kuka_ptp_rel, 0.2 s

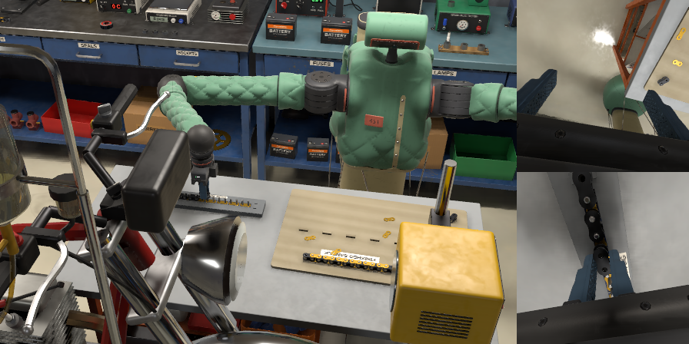R joints 89 88 -76 116 -85 101 -58, 581 -584 50, 0 0 -100, -100 6 0, 17. L joints 115 65 -83 106 110 -115 45, 647 425 279, 0 0 -100, 0 -100 0, 110. Torso joints 479. Base. Camera 2142 -201 1342, -79 -11 -60, -12 99 -1

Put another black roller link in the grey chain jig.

R: PTP_REL {A1 -0.19, A2 -0.01, A3 -0.09, A4 0.02, A5 -0.13, A6 -0.25, A7 0.00}
R: GRIP(0.4)
